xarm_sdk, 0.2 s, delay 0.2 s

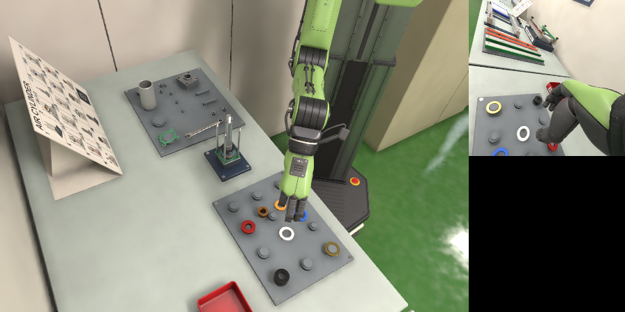R 613 -188 140, 3 0 -100, 100 -9 3, 46, tips 15 16 124, 23 77 125, 6 77 125, -10 40 66. Base. Camera 1102 -274 881, -63 -8 -77, -16 99 3
arm.set_servo_cartesian([612.8, -188.4, 139.7, 178.2, 0.0, 84.6])
arm.set_gripper_position(407)
arm.move_thumb(14.6, 16.3, 124.1)
arm.move_index(23.4, 77.1, 125.3)
arm.move_middle(6.2, 77.4, 124.9)
arm.move_ring(-10.0, 40.2, 66.2)
base.move(0.0, 0.0, 0.0)

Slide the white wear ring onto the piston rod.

arm.set_servo_cartesian([612.9, -187.8, 101.5, 178.2, -0.1, 84.7])
arm.set_gripper_position(408)
arm.move_thumb(14.7, 16.2, 124.1)
arm.move_index(23.4, 77.2, 125.2)
arm.move_middle(6.2, 77.5, 124.9)
arm.move_ring(-10.0, 40.2, 66.3)
